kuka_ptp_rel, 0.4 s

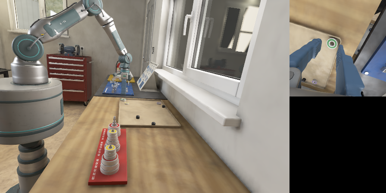R joints -7 44 101 -11 39 38, 574 33 856, -6 -13 -99, 39 91 -14, 46. Torso joints 200. Base. Camera 116 -991 1156, 51 81 -27, 86 -51 9

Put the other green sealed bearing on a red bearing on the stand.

PTP_REL {A1 -0.14, A2 0.64, A3 -0.12, A4 -0.10, A5 -0.50, A6 0.27}
